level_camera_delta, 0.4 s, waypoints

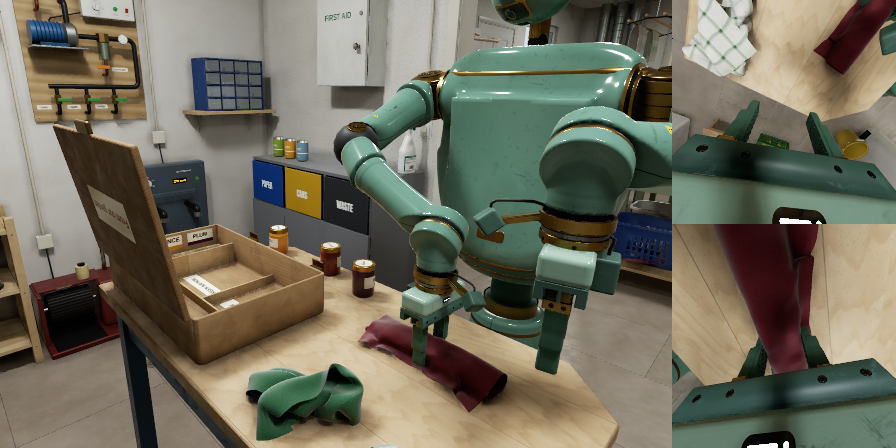R 163 421 634, 0 100 0, -75 0 -66, 43. L 244 266 418, 0 100 1, 54 0 84, 66. Base. Camera 438, 0 30 95, 100 -1 0

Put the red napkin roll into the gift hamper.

R499477501499500501492 L500500500 B500500500
